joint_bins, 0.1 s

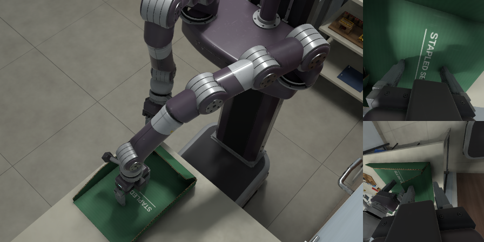R joints -16 54 5 133 -9 -39 116, 399 -67 949, 40 22 -89, -92 7 -40, 49. L joints -21 91 -6 48 0 48 109, 569 -7 875, 0 0 -100, 100 -3 0, 94. Torso joints 852. Base. Camera 964 441 2192, -44 -32 -84, -65 76 5

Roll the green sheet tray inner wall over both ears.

125 129 127 125 136 134 125 135 128 128 128 128 128 128 128 255 128 128 128 128
